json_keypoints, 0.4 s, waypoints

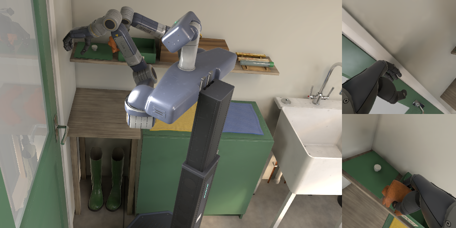R 595 -272 1256, 3 3 -100, 71 -71 0, 18, tips 15 28 125, 21 61 126, 4 61 125, -13 56 122, -28 56 109. L 512 106 1391, 25 9 -96, -91 -32 -26, 38, tips 15 -20 124, 21 -73 125, 4 -73 125, -13 -74 122, -28 -75 109. Base. Camera -478 1058 2098, 37 -71 -60, -84 -53 12
{"right": {"points": [591.3, -276.1, 1375.6, 581.7, -258.5, 1255.7, 608.8, -285.4, 1255.7], "thumb": [15.0, 27.5, 124.8], "index": [21.1, 61.0, 125.5], "middle": [4.1, 60.5, 125.5], "ring": [-13.1, 56.5, 122.1], "little": [-27.5, 56.2, 109.4]}, "left": {"points": [482.8, 95.3, 1506.7, 486.0, 96.9, 1383.3, 538.8, 115.4, 1398.6], "thumb": [15.2, -20.0, 124.2], "index": [20.9, -73.0, 125.0], "middle": [3.9, -73.1, 125.1], "ring": [-12.5, -73.8, 121.6], "little": [-27.7, -75.3, 109.1]}, "base": [0.0, 0.0, 0.000]}

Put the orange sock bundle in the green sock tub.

{"right": {"points": [566.2, -411.3, 1377.3, 558.2, -403.5, 1257.2, 574.9, -419.7, 1257.3], "thumb": [15.7, 37.3, 122.8], "index": [20.8, 55.7, 124.0], "middle": [4.5, 58.4, 124.6], "ring": [-12.8, 54.3, 121.3], "little": [-27.0, 55.9, 109.3]}, "left": {"points": [482.5, 95.1, 1507.2, 485.7, 96.8, 1383.8, 538.5, 115.3, 1399.0], "thumb": [15.3, -19.7, 123.7], "index": [20.7, -73.4, 125.2], "middle": [3.8, -73.7, 124.8], "little": [-27.9, -74.6, 109.3]}}
